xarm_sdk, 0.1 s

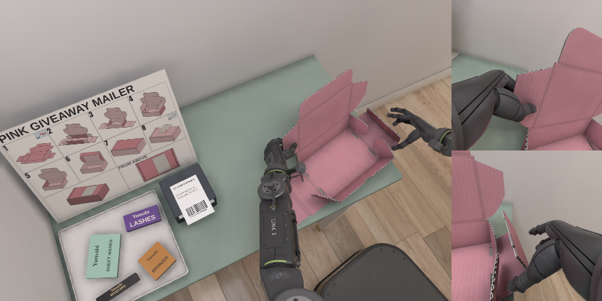R 469 -156 838, 40 44 -80, 80 -59 8, 81, tips 10 -3 104, 18 97 101, 3 117 96, -10 77 102, -23 87 86. L 598 125 892, 2 -87 -49, -100 -6 5, 0, tips 14 -34 104, 18 -44 106, 4 -43 104, -10 -41 102, -23 -41 92. Base. Camera 372 501 1738, 34 -24 -91, -58 -81 0
right.set_servo_cartesian([468.6, -156.4, 837.7, 174.6, -36.1, 56.6])
right.set_gripper_position(850)
right.move_thumb(10.3, -3.2, 104.3)
right.move_index(18.4, 97.0, 100.8)
right.move_middle(3.4, 117.1, 95.5)
right.move_ring(-10.5, 76.8, 102.4)
right.move_little(-23.4, 86.7, 86.4)
left.set_servo_cartesian([598.0, 125.4, 892.3, 174.1, -60.3, -81.7])
left.set_gripper_position(0)
left.move_thumb(14.2, -34.3, 103.8)
left.move_index(17.7, -43.8, 105.9)
left.move_middle(4.4, -42.9, 104.2)
left.move_ring(-10.4, -40.5, 101.9)
left.move_little(-23.0, -40.8, 91.9)
base.move(0.0, 0.0, 0.0)

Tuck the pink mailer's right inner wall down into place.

right.set_servo_cartesian([468.0, -152.1, 825.0, 174.5, -36.0, 56.8])
right.move_thumb(10.4, -2.8, 104.3)
right.move_index(18.5, 98.7, 100.5)
right.move_middle(3.4, 116.3, 96.0)
right.move_ring(-10.5, 76.5, 102.4)
right.move_little(-24.0, 88.3, 86.0)
left.set_servo_cartesian([597.9, 125.4, 892.0, 174.3, -60.1, -81.9])
left.move_thumb(16.4, -70.2, 80.8)
left.move_index(14.9, -16.8, 89.9)
left.move_middle(4.3, -36.8, 100.8)
left.move_ring(-9.1, -36.0, 99.8)
left.move_little(-22.9, -40.4, 91.9)
base.move(0.1, -0.2, 0.0)
